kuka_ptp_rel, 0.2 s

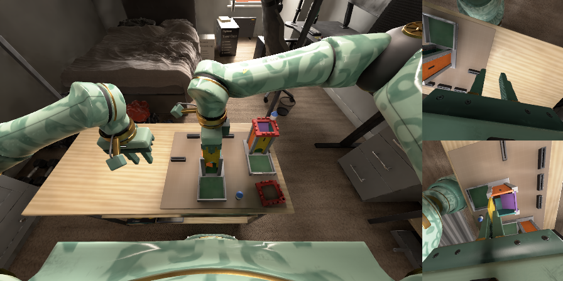R joints 106 13 -101 108 -112 95 -26, 377 -2 225, 0 0 -100, 100 1 0, 3. L joints 66 52 -61 134 129 -133 128, 345 208 208, 0 0 -100, -6 100 0, 30. Torso joints 358. Base. Head 0 53. Camera 133 0 586, 60 0 -80, 0 -100 0

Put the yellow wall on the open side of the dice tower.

R: PTP_REL {A1 -3.67, A2 -0.38, A3 -2.76, A4 -0.55, A5 -3.12, A6 -3.23, A7 1.53}
R: GRIP(0.0)
